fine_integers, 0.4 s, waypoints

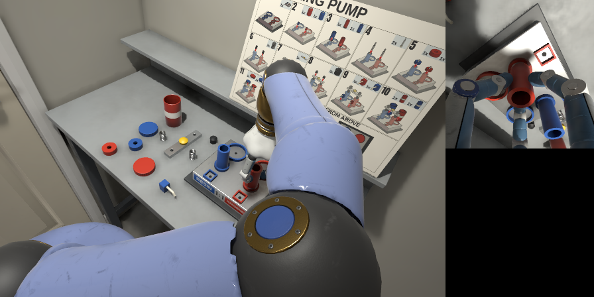R 490 -123 107, 0 2 -100, -34 94 2, 25, tips 0 -18 146, 18 11 145, -20 12 145. Base. Camera 105 -230 589, 61 32 -73, 54 -84 8
48984,-12323,10721,-5456,30886,303,2541,0,-1835,14615,1790,1057,14548,-1974,1174,14538,0,0,0

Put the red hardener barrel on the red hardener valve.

48867,-12233,10600,688,31367,358,1075,0,-623,14087,-101,252,13600,-77,180,13493,-1,4,1
